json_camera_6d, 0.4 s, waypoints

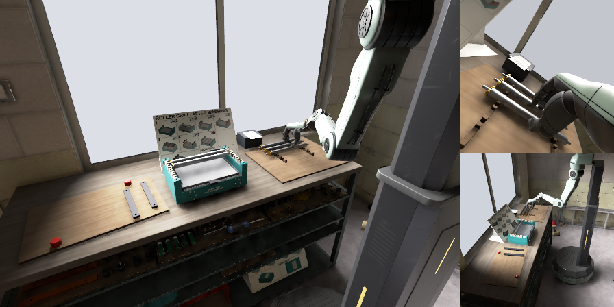R 338 -61 1374, -11 78 62, -44 -60 67, 31, tips 19 31 148, 31 81 150, 8 81 150, -14 49 79. Base. Camera 633, -1 -90 -44
{"arm": {"position": [0.338, -0.061, 1.374], "rotation": [-0.893, 0.201, -0.403, -0.438, -0.599, 0.671], "gripper": 0.031, "thumb": [0.019, 0.031, 0.148], "index": [0.031, 0.081, 0.150], "middle": [0.008, 0.081, 0.150], "ring": [-0.014, 0.049, 0.079]}, "base": [0.000, 0.000, 0.000]}

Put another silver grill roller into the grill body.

{"arm": {"position": [0.341, -0.053, 1.383], "rotation": [-0.895, 0.204, -0.396, -0.434, -0.601, 0.671], "gripper": 0.031, "thumb": [0.019, 0.031, 0.148], "index": [0.031, 0.080, 0.150], "middle": [0.008, 0.081, 0.150], "ring": [-0.014, 0.049, 0.079]}, "base": [0.000, 0.000, 0.000]}
